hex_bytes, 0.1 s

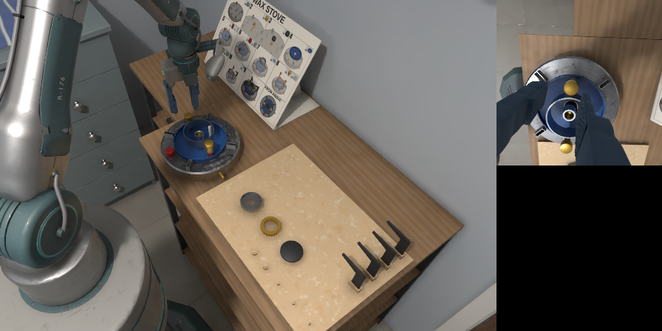R -160 749 813, 0 100 0, 94 0 35, 44. Camera 893, 0 78 62, 100 1 0

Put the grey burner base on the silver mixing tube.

70B82A7F67E17FA7FF431
